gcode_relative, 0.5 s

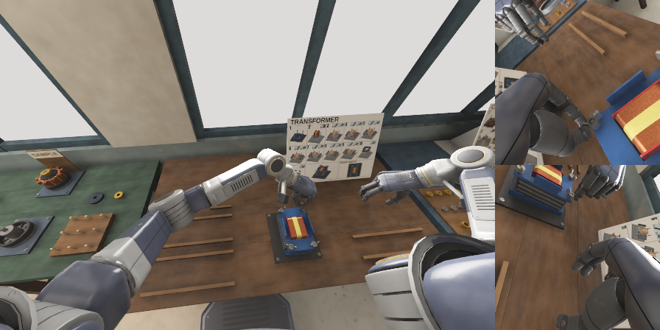R 345 -490 937, 0 0 -100, 36 93 0, 60, tips 15 9 124, 24 84 125, 6 85 125, -10 41 66, -22 39 59. L 378 -239 898, -6 -8 -99, 15 98 -9, 0, tips 17 -38 124, 17 -55 126, 7 -45 63, -10 -43 56, -22 -42 51. Base. Camera 110 -11 1454, 65 -7 -76, -10 -99 0

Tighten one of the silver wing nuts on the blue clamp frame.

T1 G91 G1 X0.0 Y0.0 Z0.0 A0.0 B0.0 C0.0 S59.8
T2 G91 G1 X0.0 Y0.0 Z0.0 A0.0 B0.0 C0.0 S5.5
T2 M100 (thumb) -0.4 4.8 0.2
T2 M100 (index) -1.1 -6.6 0.1
T2 M100 (middle) 0.0 1.2 6.5
T2 M100 (ring) 0.1 2.6 6.2
T2 M100 (little) 0.2 1.8 4.5
